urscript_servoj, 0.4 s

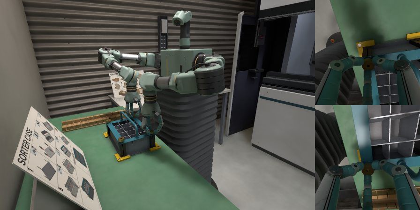R joints 100 26 -114 129 -118 82 -55, 357 -94 92, -1 0 -100, 68 -73 0, 20, tips 0 -17 145, 17 9 145, -16 9 145. L joints 89 37 -99 123 -127 99 66, 400 142 91, 0 0 -100, 98 17 0, 21, tips 0 20 145, 15 -8 144, -16 -9 144. Torso joints 406. Base. Camera 840 749 472, -59 -74 -32, -78 63 -3
servoj([1.7530, 0.4615, -1.9850, 2.2536, -2.0644, 1.4347, -0.9549]) # right
rq_move(219) # right
set_thumb([0.000, -0.017, 0.145]) # right
set_index([0.017, 0.009, 0.145]) # right
set_middle([-0.016, 0.009, 0.145]) # right
servoj([1.5483, 0.6503, -1.7263, 2.1520, -2.2129, 1.7318, 1.1532]) # left
rq_move(218) # left
set_thumb([0.000, 0.020, 0.145]) # left
set_index([0.015, -0.008, 0.144]) # left
set_middle([-0.016, -0.009, 0.144]) # left
set_torso([0.406])
set_base([0.000, 0.000, 0.0000])

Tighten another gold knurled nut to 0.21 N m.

servoj([1.6323, 0.5001, -1.8357, 2.2604, -2.1680, 1.6182, -0.0065]) # right
rq_move(245) # right
set_thumb([0.000, 0.002, 0.135]) # right
set_index([-0.006, -0.003, 0.131]) # right
set_middle([0.007, -0.005, 0.130]) # right
servoj([1.6692, 0.6319, -1.8822, 2.1490, -2.1088, 1.5701, 0.1710]) # left
rq_move(245) # left
set_thumb([0.000, 0.004, 0.137]) # left
set_index([-0.006, 0.003, 0.131]) # left
set_middle([0.006, 0.003, 0.131]) # left
set_base([0.000, 0.000, -0.0005])
